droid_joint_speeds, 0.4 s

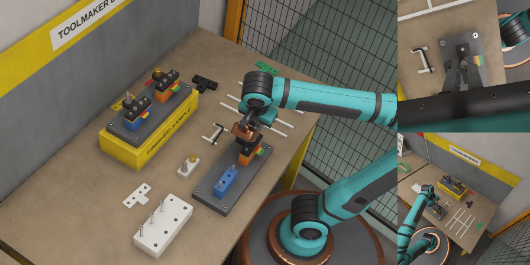R joints -16 -30 120 -16 99 -67, 324 9 165, -6 -31 -95, -99 15 1, 12. Camera 147 1043 1292, 22 -62 -76, -91 -41 7

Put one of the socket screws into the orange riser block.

[-0.01, 0.00, 0.01, 0.00, -0.01, 0.01, 1.00]
